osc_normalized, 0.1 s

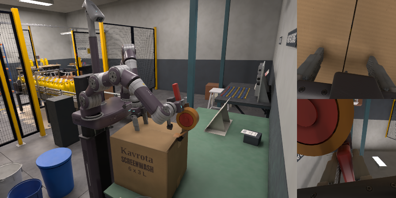R 557 -40 521, 1 100 -6, -98 0 -22, 27. L 322 -52 347, 18 -1 -98, 0 -100 1, 93. Base. Camera 850 -875 806, -48 83 -29, 87 49 -3

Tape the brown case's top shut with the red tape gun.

[-0.060, 0.000, 0.008, 0.002, -0.067, 0.002, 1.00, 0.000, 0.000, 0.000, 0.000, 0.000, 0.000, -0.99, 0.000, 0.000, 0.000]
